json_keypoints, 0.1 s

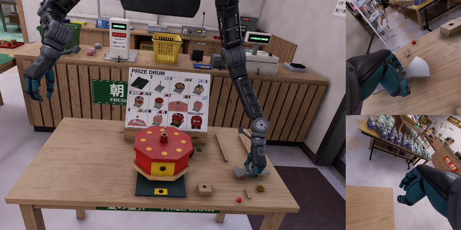R 387 -342 1142, 0 0 -100, 92 -38 0, 22, tips 15 29 124, 24 66 126, 7 65 125, -10 41 66. L 274 482 819, 2 -14 -99, -99 -16 0, 16, tips 17 -25 107, 18 -67 108, 6 -45 63, -10 -43 56. Base. Camera 1110 122 1516, -88 -1 -47, -7 99 10
{"right": {"points": [386.5, -341.8, 1262.0, 367.2, -333.5, 1142.0, 406.0, -349.5, 1142.0], "thumb": [15.1, 28.6, 124.2], "index": [23.6, 65.7, 125.7], "middle": [6.7, 65.4, 125.2], "ring": [-9.9, 40.5, 65.7]}, "left": {"points": [271.3, 498.9, 937.5, 256.2, 479.3, 818.6, 292.0, 485.2, 818.6], "thumb": [17.1, -24.7, 106.8], "index": [17.8, -67.1, 108.3], "middle": [6.5, -45.0, 63.3], "ring": [-9.9, -42.7, 56.3]}, "base": [0.0, 0.0, 0.000]}

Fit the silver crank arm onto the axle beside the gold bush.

{"right": {"points": [386.5, -341.7, 1261.9, 367.2, -333.5, 1141.9, 406.0, -349.5, 1141.9], "thumb": [15.1, 28.7, 124.2], "index": [23.6, 65.8, 125.7], "middle": [6.7, 65.4, 125.1], "ring": [-9.9, 39.7, 65.3]}, "left": {"points": [271.3, 499.0, 950.4, 263.6, 480.5, 831.6, 284.6, 484.0, 831.7], "thumb": [17.1, -31.5, 104.0], "index": [19.2, -58.0, 104.2], "middle": [6.5, -45.0, 63.2], "ring": [-9.9, -42.7, 56.2]}}
